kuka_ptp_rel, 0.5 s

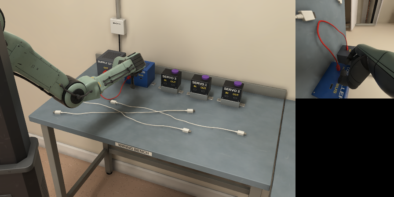R joints 50 31 63 56 -70 -137, 665 -427 76, 68 -40 -62, 50 86 0, 12, tips 24 34 128, 24 77 130, 8 52 82, -13 49 72. Torso joints 707. Base. Camera -805 -337 861, 84 -11 -54, -13 -99 0

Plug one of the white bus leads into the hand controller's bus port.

PTP_REL {A1 0.39, A2 -2.15, A3 5.86, A4 -0.91, A5 -2.41, A6 2.99}
GRIP(10.4)
SET_thumb({thumb_x -0.5, thumb_y 0.9, thumb_z 0.1})
SET_middle({middle_x 0.0, middle_y 1.0, middle_z 4.9})
SET_ring({ring_x 0.0, ring_y 0.3, ring_z 4.2})
